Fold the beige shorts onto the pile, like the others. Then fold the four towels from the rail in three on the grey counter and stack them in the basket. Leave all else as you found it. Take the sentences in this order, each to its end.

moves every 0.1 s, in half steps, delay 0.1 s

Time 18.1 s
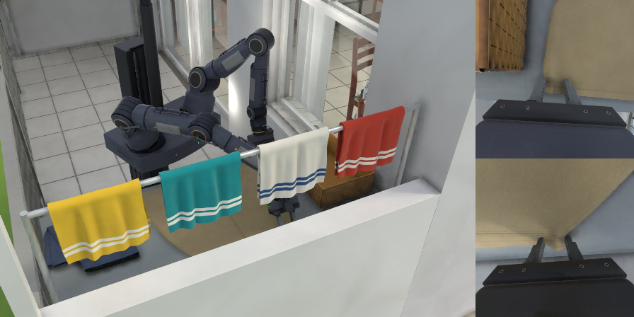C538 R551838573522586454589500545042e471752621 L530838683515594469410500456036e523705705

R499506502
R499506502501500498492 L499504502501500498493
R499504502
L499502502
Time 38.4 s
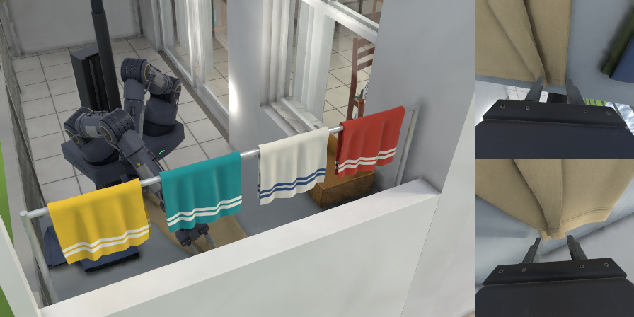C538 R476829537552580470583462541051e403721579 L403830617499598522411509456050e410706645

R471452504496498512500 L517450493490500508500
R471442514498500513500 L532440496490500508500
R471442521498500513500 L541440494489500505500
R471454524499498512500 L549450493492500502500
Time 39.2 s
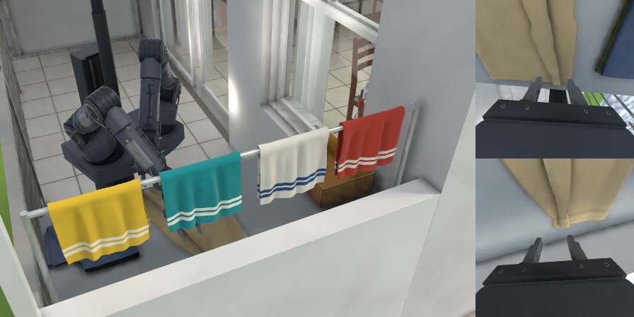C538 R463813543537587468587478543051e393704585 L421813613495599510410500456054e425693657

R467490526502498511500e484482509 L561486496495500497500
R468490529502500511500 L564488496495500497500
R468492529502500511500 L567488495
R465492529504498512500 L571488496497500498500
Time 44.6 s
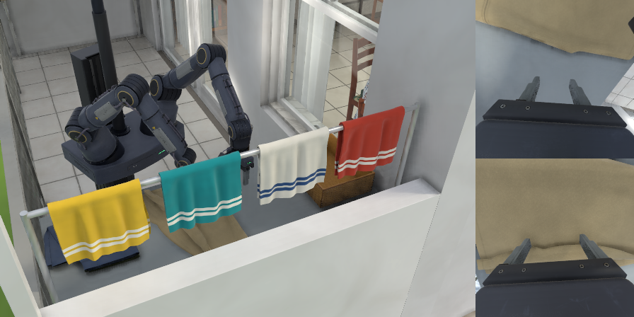C538 R454832599500600499566500425100e414707608 L504807612500600500439500580060e476705672

R499522502 L497498501500520500500
R497520501 L499498502500518500500
R497516501 L497498501500514500500
R499510502 L497498501500510500500
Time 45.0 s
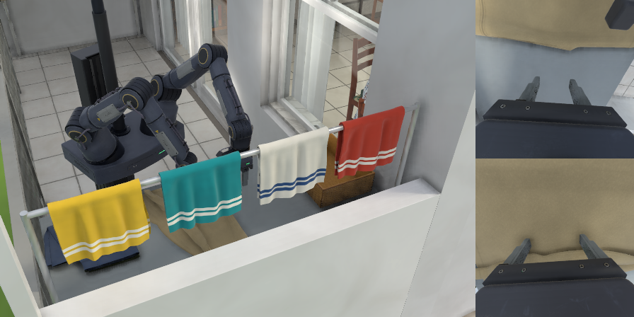C538 R455837600499600499564500423100e417710608 L504807612500600500453500588060e477705673

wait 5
L497498501
hold
hold
L497498501
hold
R498500499
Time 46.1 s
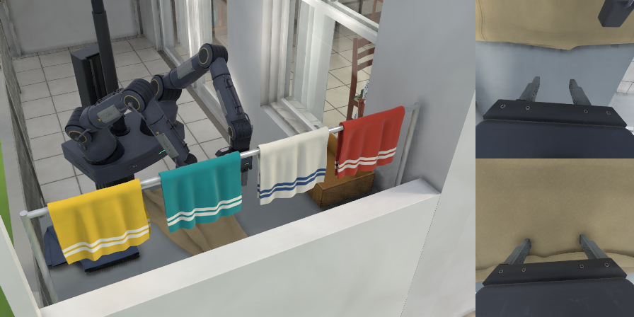C538 R455838600500600499564500423100e417711608 L504807612500600500456500590060e477706673

R493500495
R489498492
R485498490501502498500
R484500489
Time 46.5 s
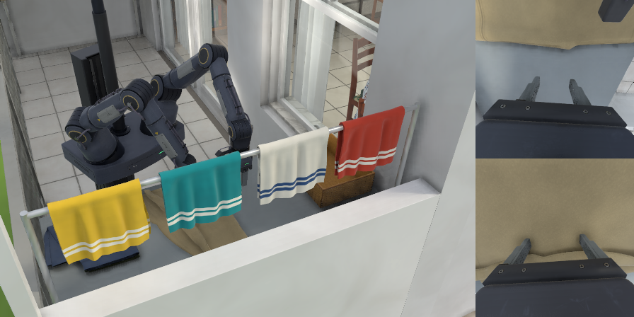C538 R453838599500600500563500423100e416710607 L504807612500600500456500590060e477706673

R480500486
R479498485
R479498485
R480500486
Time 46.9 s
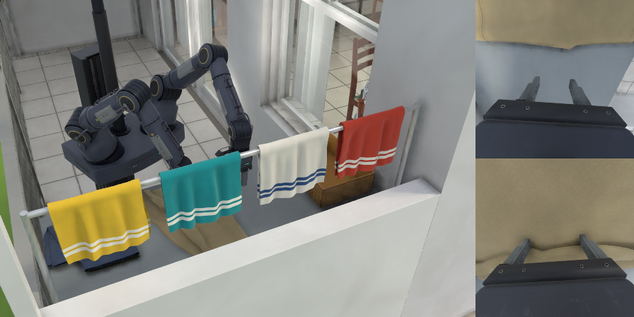C538 R449838596500600500563500422100e414709604 L504807612500600500456500590060e477706673

R479500485
R479498485
R480498486
R480500486
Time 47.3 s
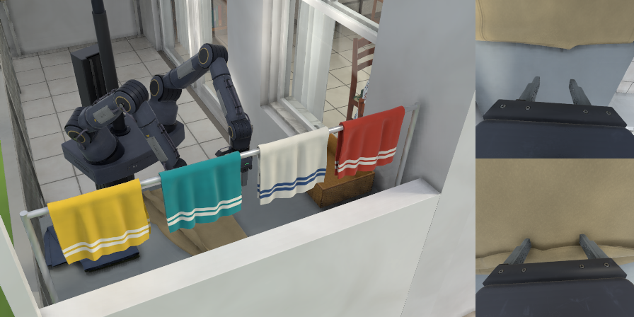C538 R445838592500600500563500422100e412708602 L504807612500600500456500590060e477706673

R482500487e486502478
R484498489e486500478
R484498489e490500486
R487498491e494500491
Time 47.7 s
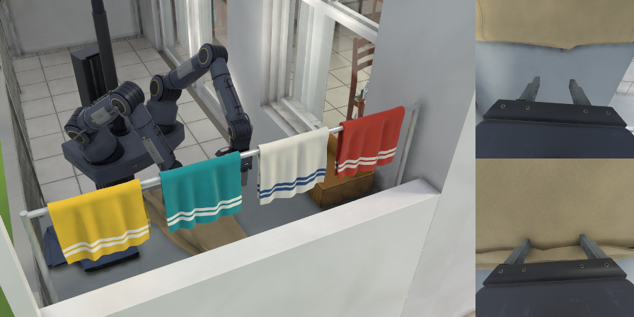C538 R442838589500600500563500422100e409708598 L504807612500600500456500590060e477706673

R493500495e497502493
Re499502497
R497498501
R497498501
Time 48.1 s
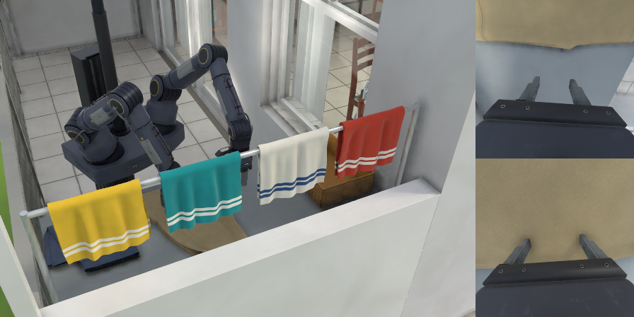C538 R441838589500600500563500422100e409708598 L504807612500600500456500590060e477706673

hold
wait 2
R498500499
hold
hold
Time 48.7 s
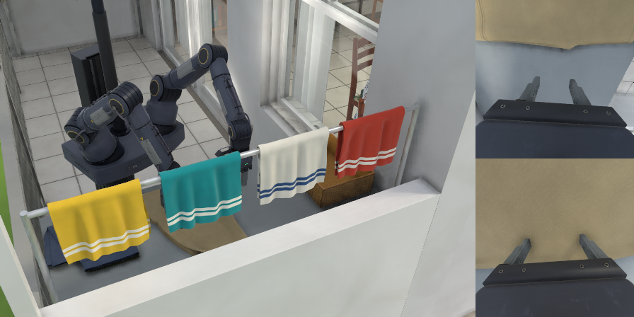C538 R441838589500600500563500422100e409708597 L504807612500600500456500590060e477706673

hold
R497492501502500501497 L491506499500500500505
R497486498 L485514494
R496482495500502500496 L479520492
R495482497500502500490 L479522492500498500508
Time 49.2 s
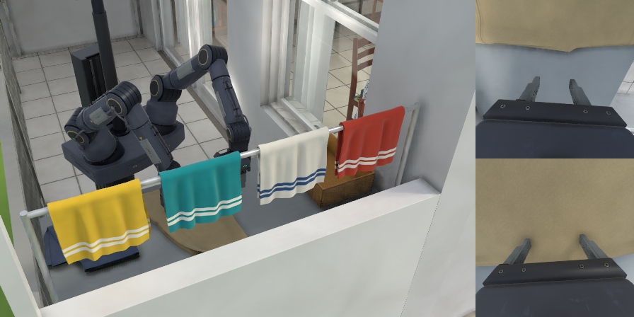C538 R441836588500600501563501422096e407707597 L501810611500600500456500590062e477707671

R493482495500502500500 L477526491
R494484491500504500500 L475528490498500499503
R491488489500506500500 L475528490
R489492488500506500495 L472530491500500500500
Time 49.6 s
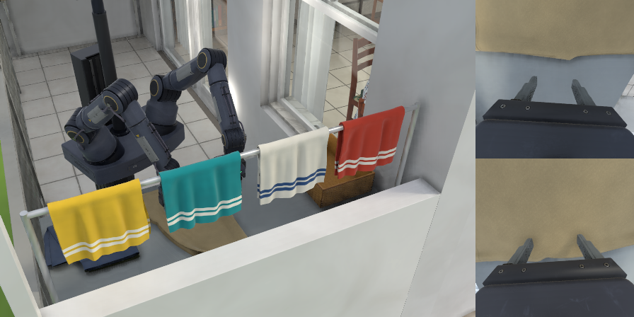C538 R440832586500600501560501420090e404704597 L496816608500600500456500590071e476709667

R487496484500510500500 L472532491
R483498479500514500495 L472532488500500500503
R478500475500518500500 L469532488
R477502474500520500495 L471532489
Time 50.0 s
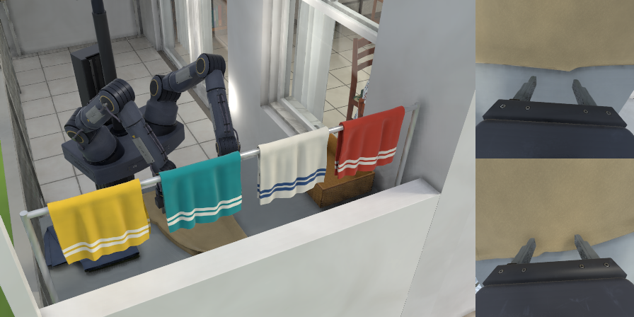C538 R437832582500600501554501416080e403704595 L491822606500600500456500590074e475711664

R480502479498516499500 L480532494
R488502486498510499500 L488532496
R495506494 L494532498
R498514499500502500500 L497532501500500500504
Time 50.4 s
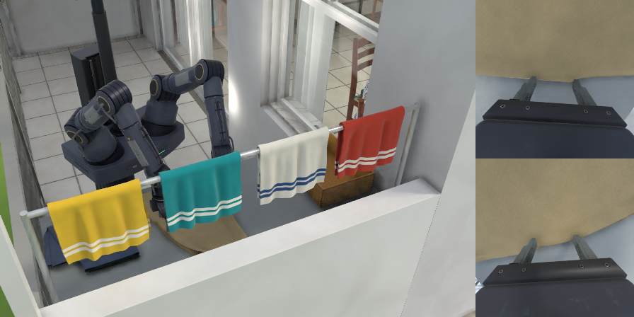C538 R434833578500600500545500411075e401704593 L487831604500600500455500590074e474716658

R499518502 L499530502
R499518502 L499526502
R499510502 L499514502498500499497
hold
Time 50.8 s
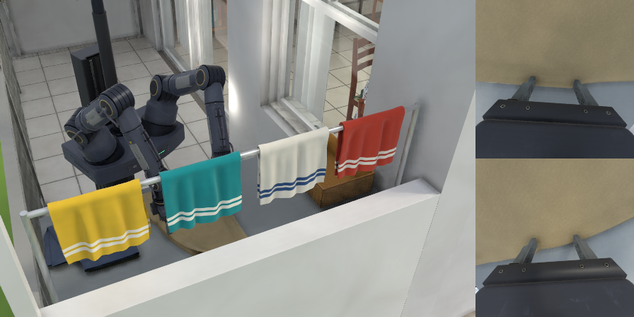C538 R434837578500600501544500410075e403707592 L488836604500600500455500590078e475719656

hold
hold
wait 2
R499502502 L499500502
R499504502 L499502502
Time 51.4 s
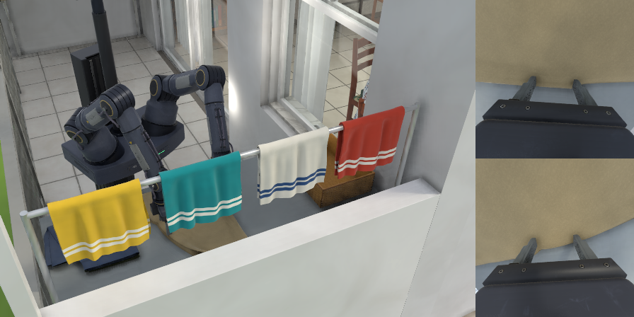C538 R434837578500600501544500410075e403707592 L487836604500600500455500590075e475719656

R499504502 L499504502
R499504502 L499504502
R497504501 L499504502
R498506499
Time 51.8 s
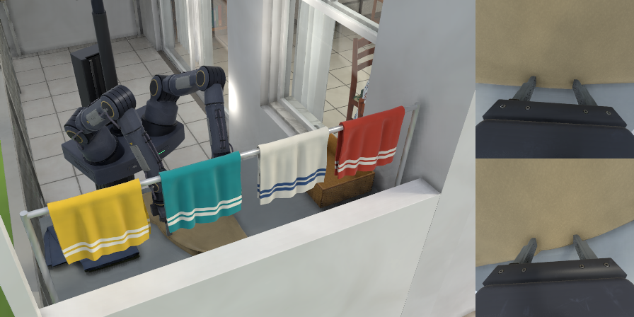C538 R433838578500600501544500410075e404708592 L487837604500600500455500590075e475720656

R499506502 L499502502
R499504502 L499504502
hold
hold
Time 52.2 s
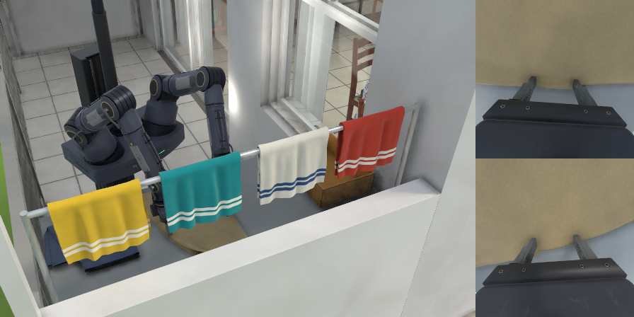C538 R433838578500600500544500410075e404708592 L488838604500600500455500590075e475720656

R499504502500500500490 L499500502500500500490
L499502502
hold
L499504502
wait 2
R499504502500500500490 L499504502500500500490
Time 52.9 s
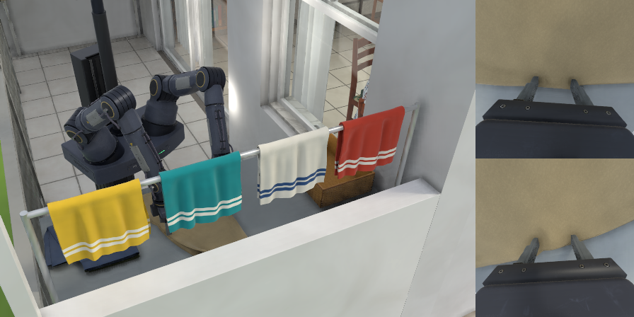C538 R434838578501600500544500410065e404708592 L487838604500600500455500590065e475721656

hold
hold
hold
R497504501500500500490 L500502500500500500490
hold
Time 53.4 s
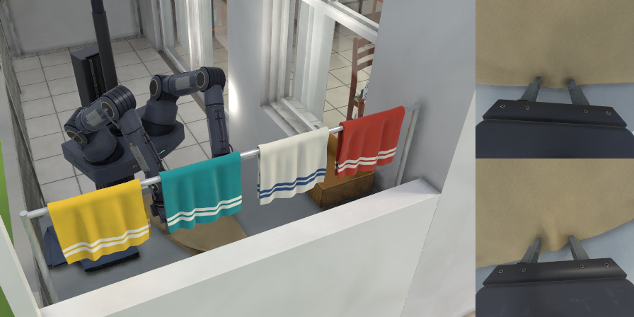C538 R434838578501600501544500410056e404708592 L488838604500600500455500589056e475721656

L497504501
hold
R497506501499500502490 L499504502500500500490
R499504502499500502490
